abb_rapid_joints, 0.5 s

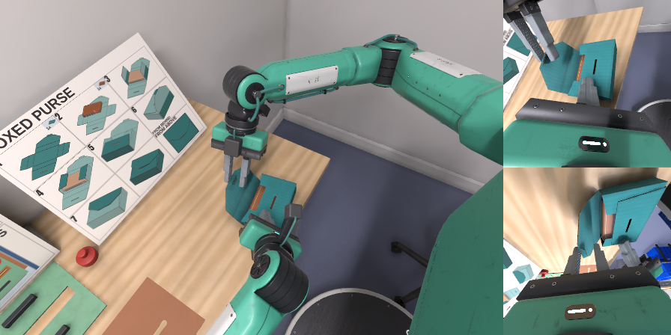R joints 63 47 -64 111 -87 80 -42, 522 -132 85, -9 46 -88, -98 -18 0, 26. L joints 52 24 -84 130 -164 68 14, 425 -97 51, 50 -63 -60, -85 -20 -49, 0. Torso joints 616. Base. Camera 275 134 645, 34 -46 -82, -85 -52 -6
T_ROB_R: MoveAbsJ [62.6,46.5,-63.7,111.1,-87.1,80.4,-41.6], vmax, fine, tool0;
T_ROB_R: g_MoveTo 26.3;
T_ROB_L: MoveAbsJ [52.0,23.8,-83.7,130.2,-163.9,68.0,13.6], vmax, fine, tool0;
T_ROB_L: g_MoveTo 0.0;
Set_torso [616.3];
Set_base [0.0,0.0,0.0];

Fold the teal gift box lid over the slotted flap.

T_ROB_R: MoveAbsJ [62.1,49.5,-62.8,117.1,-86.4,80.4,-38.1], vmax, fine, tool0;
T_ROB_R: g_MoveTo 26.1;
T_ROB_L: MoveAbsJ [52.0,23.8,-83.7,130.1,-163.9,68.1,13.6], vmax, fine, tool0;
T_ROB_L: g_MoveTo 1.3;
Set_base [0.0,0.2,0.0];
